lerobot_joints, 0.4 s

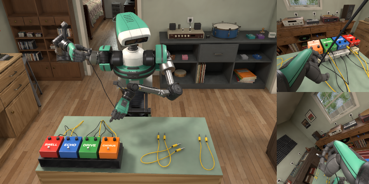R joints 126 61 -83 84 133 -51 55, 541 -173 561, 1 97 -26, 100 -1 0, 0, tips 19 35 107, 20 55 108, 7 45 62, -10 43 56, -22 41 51. L joints 62 17 -55 100 37 -72 76, 539 -107 157, 0 -58 -82, -100 1 0, 31, tips 15 -15 124, 15 -79 125, 6 -43 74, -10 -40 66, -22 -39 59. Torso joints 262. Base. Camera 1599 117 992, -85 -5 -53, -4 100 -3
{"right_j1.pos": 125.9, "right_j2.pos": 61.0, "right_j3.pos": -82.9, "right_j4.pos": 83.7, "right_j5.pos": 133.3, "right_j6.pos": -51.4, "right_j7.pos": 55.4, "right_grip.pos": 0, "right_thumb_x.pos": 18.9, "right_thumb_y.pos": 35.1, "right_thumb_z.pos": 106.5, "right_index_x.pos": 19.8, "right_index_y.pos": 55.1, "right_index_z.pos": 107.7, "right_middle_x.pos": 6.6, "right_middle_y.pos": 45.3, "right_middle_z.pos": 62.3, "right_ring_x.pos": -10.0, "right_ring_y.pos": 42.9, "right_ring_z.pos": 55.8, "right_little_x.pos": -21.7, "right_little_y.pos": 41.4, "right_little_z.pos": 50.9, "left_j1.pos": 62.4, "left_j2.pos": 16.8, "left_j3.pos": -54.7, "left_j4.pos": 100.2, "left_j5.pos": 37.2, "left_j6.pos": -71.7, "left_j7.pos": 75.9, "left_grip.pos": 33, "left_thumb_x.pos": 15.0, "left_thumb_y.pos": -14.7, "left_thumb_z.pos": 124.0, "left_index_x.pos": 15.2, "left_index_y.pos": -78.8, "left_index_z.pos": 125.3, "left_middle_x.pos": 6.3, "left_middle_y.pos": -43.3, "left_middle_z.pos": 74.4, "left_ring_x.pos": -9.6, "left_ring_y.pos": -39.8, "left_ring_z.pos": 66.2, "left_little_x.pos": -21.6, "left_little_y.pos": -38.8, "left_little_z.pos": 59.5, "t1.pos": 262.1, "forward.pos": 0.0, "left.pos": 0.0, "turn_left.pos": 0.0}

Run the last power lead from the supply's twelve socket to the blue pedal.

{"right_j1.pos": 125.9, "right_j2.pos": 61.0, "right_j3.pos": -82.9, "right_j4.pos": 83.7, "right_j5.pos": 133.3, "right_j6.pos": -51.5, "right_j7.pos": 55.4, "right_grip.pos": 0, "right_thumb_x.pos": 18.7, "right_thumb_y.pos": 41.3, "right_thumb_z.pos": 104.2, "right_index_x.pos": 20.1, "right_index_y.pos": 48.1, "right_index_z.pos": 103.2, "right_middle_x.pos": 6.7, "right_middle_y.pos": 44.5, "right_middle_z.pos": 62.9, "right_ring_x.pos": -10.1, "right_ring_y.pos": 43.2, "right_ring_z.pos": 55.6, "right_little_x.pos": -21.2, "right_little_y.pos": 41.0, "right_little_z.pos": 51.3, "left_j1.pos": 62.5, "left_j2.pos": 16.8, "left_j3.pos": -54.7, "left_j4.pos": 100.2, "left_j5.pos": 37.3, "left_j6.pos": -71.7, "left_j7.pos": 75.9, "left_grip.pos": 33, "left_thumb_x.pos": 15.1, "left_thumb_y.pos": -14.4, "left_thumb_z.pos": 123.9, "left_index_x.pos": 15.3, "left_index_y.pos": -78.2, "left_index_z.pos": 125.3, "left_middle_x.pos": 6.3, "left_middle_y.pos": -43.2, "left_middle_z.pos": 74.4, "left_ring_x.pos": -9.6, "left_ring_y.pos": -39.7, "left_ring_z.pos": 66.2, "left_little_x.pos": -21.4, "left_little_y.pos": -38.8, "left_little_z.pos": 59.4, "t1.pos": 262.1, "forward.pos": 0.0, "left.pos": 0.1, "turn_left.pos": 0.0}
